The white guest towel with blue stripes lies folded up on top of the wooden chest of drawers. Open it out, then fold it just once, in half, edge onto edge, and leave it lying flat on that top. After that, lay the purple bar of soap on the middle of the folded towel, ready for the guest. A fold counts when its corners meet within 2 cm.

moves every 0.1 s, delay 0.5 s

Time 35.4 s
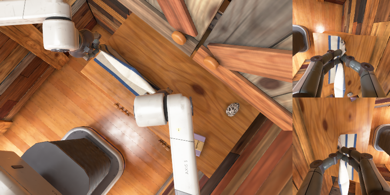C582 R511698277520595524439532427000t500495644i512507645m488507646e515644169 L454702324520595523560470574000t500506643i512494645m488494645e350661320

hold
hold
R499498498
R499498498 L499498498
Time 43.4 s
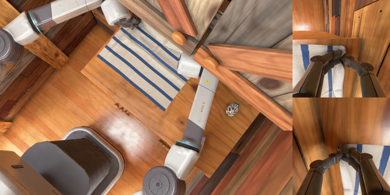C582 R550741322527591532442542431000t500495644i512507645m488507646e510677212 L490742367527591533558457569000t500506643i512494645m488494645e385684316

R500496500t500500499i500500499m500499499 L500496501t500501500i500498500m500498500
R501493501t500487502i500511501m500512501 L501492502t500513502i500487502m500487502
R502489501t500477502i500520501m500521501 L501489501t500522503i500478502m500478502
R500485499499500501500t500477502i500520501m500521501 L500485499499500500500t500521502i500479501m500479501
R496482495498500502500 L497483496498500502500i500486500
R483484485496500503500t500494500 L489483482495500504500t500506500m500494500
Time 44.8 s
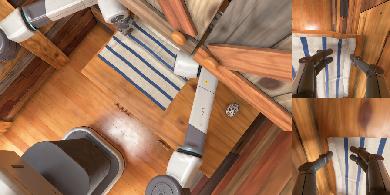C582 R538732312519595523439530427041t500470646i512529646m488529647e512667204 L483732355518596521562472574042t500530645i512471646m488471647e380678318

R471518470493500507500 L477518469493500506500
R483517480496500504500 L485516480496500504500
R493512491498500502500 L494512492498500502500
R498505498 L498506498
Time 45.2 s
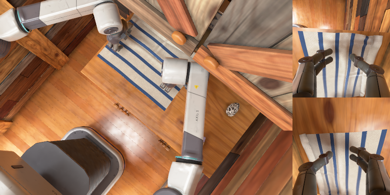C582 R522735299507599508436511424042t500470646i512529646m488529647e515665199 L474735338507599508564489576042t500530645i512471646m488471647e375678320

L499501499
R499500499
hold
R499500498 L499500498
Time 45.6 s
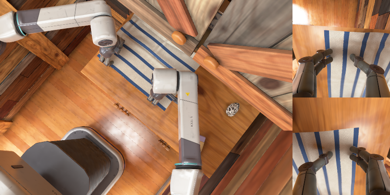C582 R512742289500600501436501423042t500470646i512529646m488529647e517667196 L466742327500600500564500577042t500530645i512471646m488471647e372682322

R495500491 L495500491
R490500482 L490500483
R485500472 L484500473
R482500466m500501501e506491478 L481500467e493501503
R483500468i500501501 L482500469t500499500i500500501m500498501e487498503
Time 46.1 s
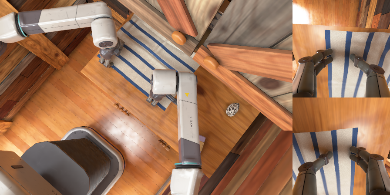C582 R511743289500600500436500423041t500470646i512529646m488529646e518667196 L466743327499600499564501577042t500530645i512471646m488471646e372682322

R486499475 L486499475e490497502
R492494486m500502501 L492494486m500497501e497496500
R499488498m500502500 L499488497
R510483513 L509484511m500499500
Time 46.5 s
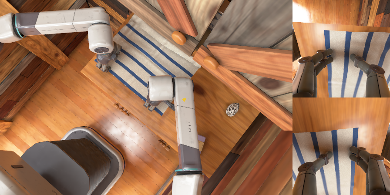C582 R507743280500600500436500423042t500470646i512528646m488528646e520664187 L461743319500600499564501577042t500531645i512471646m488472646e366681323

R519483526m500500499 L518484522m500501500
R524488534 L525487528
R526495536500500499500 L527493530
R525499535 L527499530501500499500
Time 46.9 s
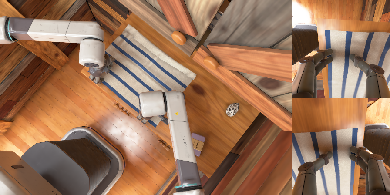C582 R502741272500600500436500423042t500470646i512529647m488529647e521661182 L456742311500600499564501577042t500530645i512471647m488470647e363679323

R525500537501500499500 L527500530
R525501537 L527501530
R523501534502500499500 L526501528
R513501520 L515501516
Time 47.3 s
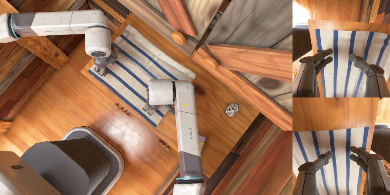C582 R511736284499600499436499423042t500470646i512530647m488529646e518664193 L465736320499600499564502577042t500530645i512471647m488471647e373678321

R504499506 L504499505
hold
hold
R501507502 L502507502501500499500
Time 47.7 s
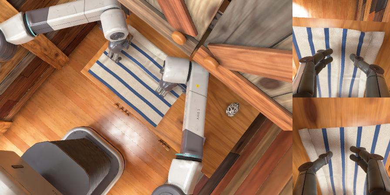C582 R523737300500600500436499423042t500470646i512530647m488529646e511671208 L478737334500600499564501577042t500530645i512471647m488471647e387681315

R505515505500500499500 L505516505
R504515504 L504516504501500500500
R500508500 L501508501
R498502498
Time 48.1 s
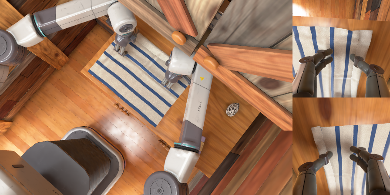C582 R525737304500600501436501423042t500470646i512530647m488529646e510672209 L480737337500600500564500577042t500530645i512471647m488471647e388681314

Li500500499m500500499
hold
Ri500501500
hold
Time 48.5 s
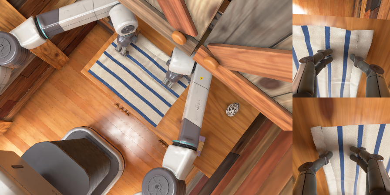C582 R527743306501600501436501423042t500470646i512530647m488529646e509675212 L482743339500600500564499577042t500530645i512471647m488471647e390683313

hold
R501500501t500494500i500507500m500506500 L501499502t500506500i500493500m500493500
R504499504t500489500i500514500m500513500 L503499505t500512500i500486500m500486500
R505500506t500484500i500521499m500521500 L505499505t500517500i500482500m500481500
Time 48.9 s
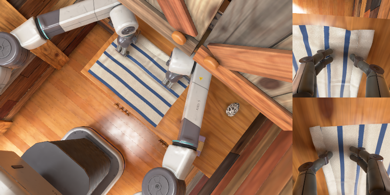C582 R527743305501600501436501423042t500470646i512529647m488529646e509675212 L482743339500600501564499577042t500530645i512471646m488471646e390684313

R504500506t500482500i500527498m500526499 L505499505t500518500i500477500m500476500
R504499505t500481500i500530497m500530498 L504499505t500518500i500473498m500472498
R505499505t500481499i500522498m500531495 L504499506t500517500i500470497m500470496
R505499506t500484500i500511501m500522497 L505499506t500519500i500472495m500470494
R505498505500500500500i500502502m500503501 L504498506t500516500i500488500m500487500
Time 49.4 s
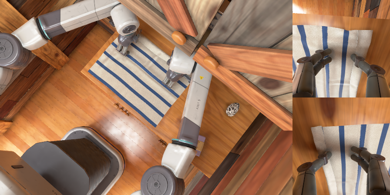C582 R528743307501600501436501423056t500463646i512536646m488536646e507677214 L483743340500600501564499577057t500537646i512463646m488463646e393684312

R503498504t500494500i500498502m500493503 L504498505i500500502m500500503
R502499503t500498500i500497501 L504498505500500500500t500506499m500508504
L502499503i500505502
L500499501m500504501
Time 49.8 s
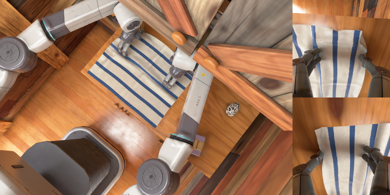C582 R531743310501600501436501423111t500441646i512567644m488570644e504680219 L486743343500600501564499577110t500559646i512432645m488431644e398685308

L499498500
hold
hold
hold
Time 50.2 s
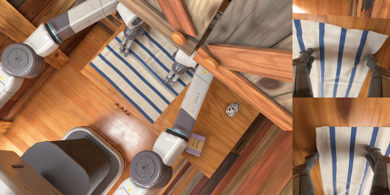C582 R533743313501600500436501423117t500433646i512567646m488568646e500683223 L489743347500600500564500577126t500572646i512426646m488426646e404686303

hold
hold
R498499496 L496499498
hold
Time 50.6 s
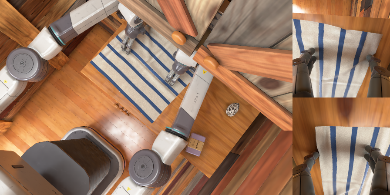C582 R533743313501600501436501423117t500433646i512566646m488567646e500683223 L489743347500600500564500577126t500573645i512428646m488428646e405686302

Rm500499500
L497499497
hold
hold
hold
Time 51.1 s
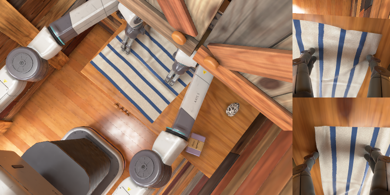C582 R533743312501600500436501423117t500433646i512566646m488567646e500683222 L489743347500600501564499577126t500573645i512428646m488428646e405686303

R498491497i500498501m500498501 L497491497t500498500i500502500m500502500
R497484495t500506499i500493500m500492500 L495484496t500493500i500508500m500507500
R491483486t500511500i500488500m500487500 L487483491t500487500i500513500m500512500
R485486476t500511500i500489500m500488500 L479486486t500488500i500512500m500512500
R482486471t500508500i500489500m500488500 L474486484t500491500i500512500m500512500
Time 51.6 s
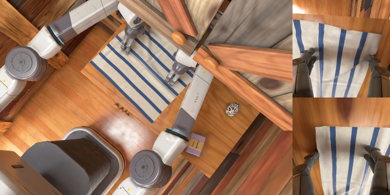C582 R533743312501600500436501423116t500433646i512566646m488566646e500683222 L489743347500600500564499577126t500573645i512428646m488428646e404686303

R478487467500501500500t500505500i500488500m500487500 L470488481499501500500t500494500i500512500m500512500
R475490462t500505500i500488500m500488500 L466491478t500496500i500513500m500512500
R474495458499502501500t500506500i500488500m500488500 L463496476499502501500t500495500i500512500m500512500
R473501458499503501500t500508500i500488500m500488500 L463500475500503501500t500493500i500512500m500512500
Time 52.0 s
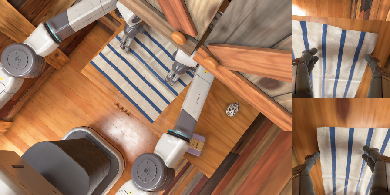C582 R530738309501600501436501423100t500440646i512558647m488557646e507675214 L486738345500600501564499577109t500564645i512438647m488437647e396682310

R473504458499503501500t500509500i500488500m500488500 L463503476499503500500t500492500i500512500m500512500e464497511
R473505458499503501500t500509500i500488500m500488500 L463505476499503500500t500491500i500512500m500512500e466499509
R473505457499503501500t500509500i500488500m500490500 L462506475499503501500t500490500i500512500m500512500
R474506460499503501500t500511500i500495500m500495500 L465506476499503501500t500490500i500512500m500512500
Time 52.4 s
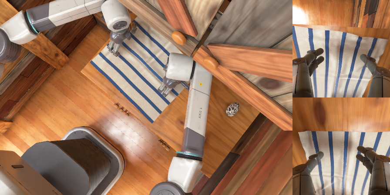C582 R521734294502600501435502424079t500447646i512544647m488543646e517666197 L473734337501600501565499576087t500556646i512452646m488451647e377679319

R484503475t500512500i500495500m500496500 L478503485t500491500i500505500m500505500
R494501490499501501500t500512500 L491501494499501501500t500488500i500505500m500505500
Rt500502500i500497500m500497500 Lt500488500i500503500m500504500
Rt500505499i500494499m500494499 Lt500488500
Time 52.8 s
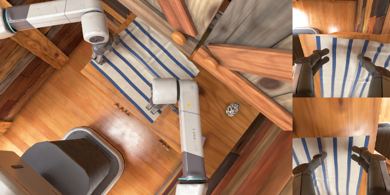C582 R509736276501600501431501427055t500457646i512531647m488529647e522663181 L457736326501600501569499573065t500547646i512466646m488465647e360678324

R499498499500500500500t500504500i500499500m500499500 Lt500497499i500505499m500505499
Rt500506499i500498499m500498499 Lt500499500i500501500m500501500
Rt500502500i500502500m500503500 L499497499t500498500
L500497500
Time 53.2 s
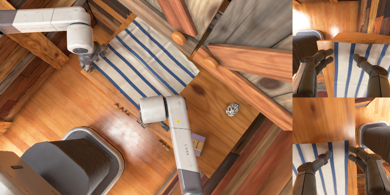C582 R503737267500600500430500429037t500471646i512525647m488524647e523663177 L449738321500600500570500571044t500535646i512474647m488473647e355679325

R500499500 L501498500m500499500
Li500499500
hold
hold
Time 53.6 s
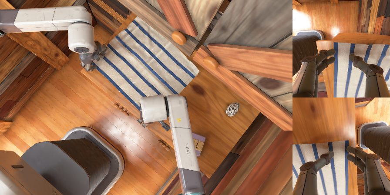C582 R503737267500600500430500429030t500475645i512522646m488521646e523663177 L449738321500600500570500571034t500528645i512477646m488477646e355679325

R500506499 L498507500
R502514500 L498514502
R502515500 L498515502
R500509500 L499509500
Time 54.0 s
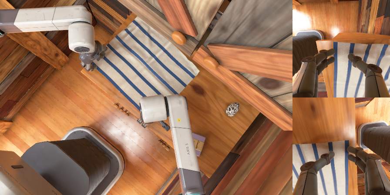C582 R503737268500600500430500429032t500475645i512523646m488524646e523663177 L449737322500600500570501571032t500525645i512477646m488476647e355679325

L499503499
L499501498
R499501499m500500501
Ri500501501 L499501499
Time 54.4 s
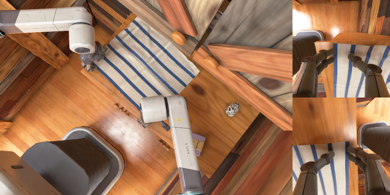C582 R504742268500600500430500429032t500475645i512523646m488524646e524665178 L449742322500600500570500571032t500525645i512476646m488476647e355681325

Rt500502501i500499501m500499501 Lt500497500i500502500m500502500
Rt500505500i500496500m500496500 Lt500495500i500504500m500504500
Ri500495500m500495500
Rt500506500i500495500m500495500 Lt500495500i500504500m500504500
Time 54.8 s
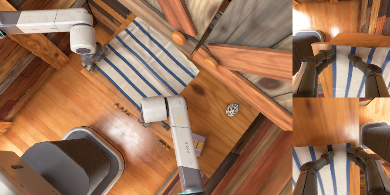C582 R504743268500600500430500429032t500475645i512523646m488524646e524665178 L449743322500600500570500571031t500525645i512476646m488477646e355681325

Rt500505500i500495500m500495500 Lt500496500i500504500m500504500
Rt500505500i500496500m500495500 Lt500496500
Rt500505500i500496500m500495500 Lt500496500i500504500m500504500
Rt500505500i500496500m500496500 Lt500496501i500504501m500504501
Rt500505500i500496500m500496500 Lt500496501
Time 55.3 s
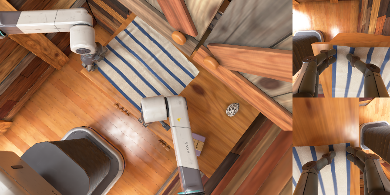C582 R504743268500600500430500429023t500479645i512519646m488520646e524665178 L449743322500600500570500571023t500520645i512480646m488480646e355681325

Rt500505500i500496500m500496500 Lt500496500i500504500m500504500
Rt500505500i500496500m500496500 Lt500495500i500505500m500505500
Rt500504500i500496500m500496500 Lt500494500i500505500m500505500
Rt500504500i500496500m500496500 L499500499i500505500m500505500
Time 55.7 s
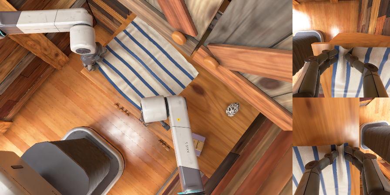C582 R504743268500600500430500429012t500485645i512514646m488514646e524665178 L449743322500600500570500571015t500516645i512484646m488484646e355681325

R500497499t500504500i500496500m500496500 L499497499t500495500i500505500m500505500
R500492498t500504500i500496500m500496500 L499491498t500495500i500505500m500505500
R500484498500498500500t500505500i500495500m500495500 L499481493501498499500t500494500i500505500m500505500
R500479497500497500500t500505500i500495500m500495500 L499474489501497499500t500494500i500505500m500505500
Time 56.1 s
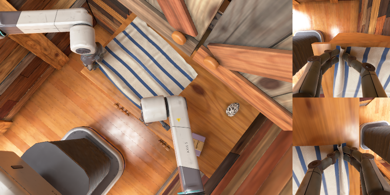C582 R504743268500600500430500429002t500491645i512510646m488510646e524665178 L449743322500600500570500571004t500510645i512489646m488489647e355681325

R499485497t500506500i500495500m500495500 L499482491i500506499m500506499
R499494498500499500500t500503499i500498499m500498499 Lt500494497i500504498m500504498
Rt500509496i500493497m500493497 Lt500489495i500508497m500508497
Rt500513493i500489495m500489495 Lt500485493i500511495m500512495
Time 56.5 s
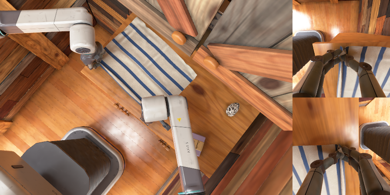C582 R504740268500600500430500428000t500493646i512507647m488507647e524664177 L449739321500600500570500572000t500506646i512493647m488493647e354680325

Rt500515493i500488495m500487495 Lt500484493i500512495m500513495
hold
R499499499t500515493i500488495 Lt500484492
R500499501
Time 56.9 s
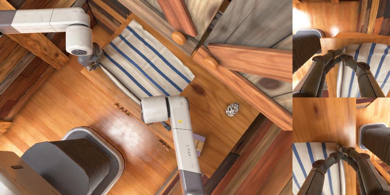C582 R504736267500600500432500427000t500494647i512507648m488507648e524663176 L449735319500600501568499573000t500506647i512493648m488493648e355678324

L500499500
hold
hold
hold
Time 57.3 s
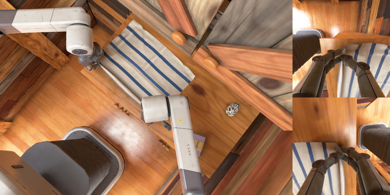C582 R504736267500600500432500427000t500494647i512506648m488506648e524663176 L449735319500600500569499573000t500506647i512493648m488493648e355678325

hold
R502483501503498498500 L499485496502498498500
R506469504505496496500 L500473494505496496500
R510466508506497494500 L504470499507496494500
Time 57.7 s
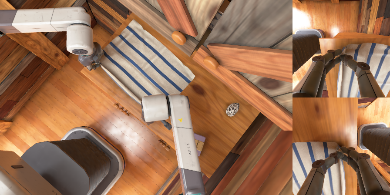C582 R504736268500600500432500427000t500494647i512506648m488506648e524663177 L449735319500600500569499573000t500505647i512493648m488493648e355678325

R514473512507498493500 L510474507507497494500e503487497
R518481518507499494500 L517482515507499494500e509490497
R522490522506499495500 L522490521506500495500e514494497
R524499525 L524498525e520502498
R523506524 L522506524e524505498
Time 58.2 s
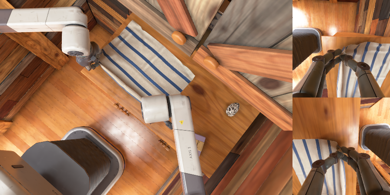C582 R507726270505600506435508425000t500494647i512506648m488506648e523660174 L450727319506600507565491575000t500505647i512493648m488493648e353674324

R520514523498500501500 L520515523498500501500
R518518522497500503500 L519518521497500503500
R516524519495500504500 L516523519495500504500
R515525516494500505500 L514525516494500505500
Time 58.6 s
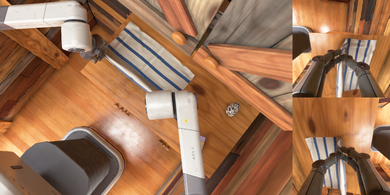C582 R517722280512598514437519425000t500494647i512506648m488506648e521659178 L459722328512598514563481575000t500505647i512493648m488493648e358671323

R508516509 L508516510
hold
R498497498
hold
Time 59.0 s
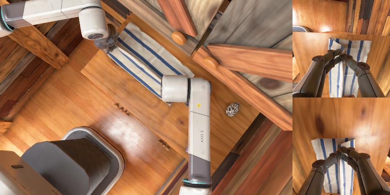C582 R525730289508599509436512424000t500494647i512506648m488506648e520665190 L468730337508599509564488576000t500505647i512493648m488493648e370676321

L499499499
hold
R501500500 L500501500
R501500500 L500501500
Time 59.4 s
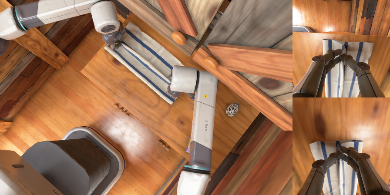C582 R528735292505600506436508423000t500494647i512506648m488506648e519668194 L470735340505600506564492576000t500505647i512493648m488493648e374678320

L500499500
hold
R499498499
hold
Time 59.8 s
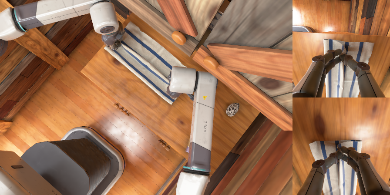C582 R528735292505600506436508424000t500494647i512506648m488506648e519669194 L470735340505600506564492576000t500505647i512493648m488493648e374679320

L499499499
hold
hold
hold
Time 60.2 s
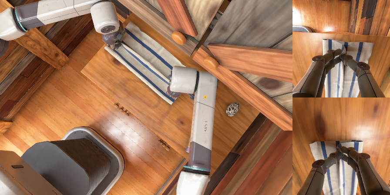C582 R528735292505600506436508424000t500494647i512506648m488506648e519669194 L471735340505600506564492576000t500505647i512493648m488493648e374679320

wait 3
R505494509499500501500 L505494509498500501500
R512491519498500502500 L512491519497500502500
R516500523497500502500 L516500523497500502500
R518511522496500502500 L517511522497500502500
R513518516497500502500 L513518516498500502500
R508518510499500501500 L509518510499500502500
R504510504 L503510504
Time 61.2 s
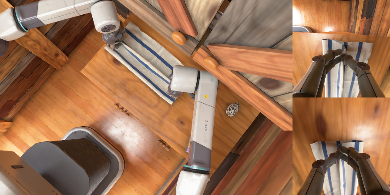C582 R530733295504600505436506423000t500494647i512506648m488506648e516670200 L472734343504600504564494576000t500505647i512493648m488493648e380679318

hold
L497498499
hold
Lt500485492
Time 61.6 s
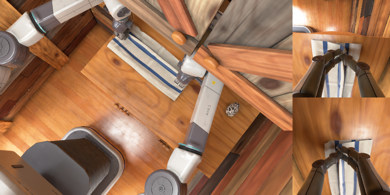C582 R537739304500600500436500423000t500494647i512506648m488506648e509679213 L479740352500600500564500576000t500505647i512493648m488493648e394684311

hold
R498499498 L498499498
R497498497 L497498497
L497497497
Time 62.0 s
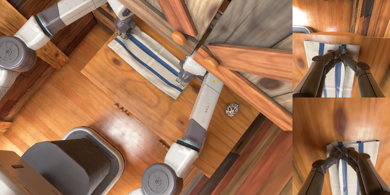C582 R537741304500600500436500423000t500494647i512506648m488506648e508680214 L480741353500600500564500576000t500505647i512493648m488493648e395685310

hold
hold
R499499498
hold
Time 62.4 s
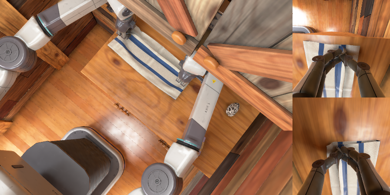C582 R537741305500600500436500423000t500494647i512506648m488506648e508680214 L480742353500600500564500576000t500506647i512494648m488494648e395685311

hold
hold
hold
hold
hold
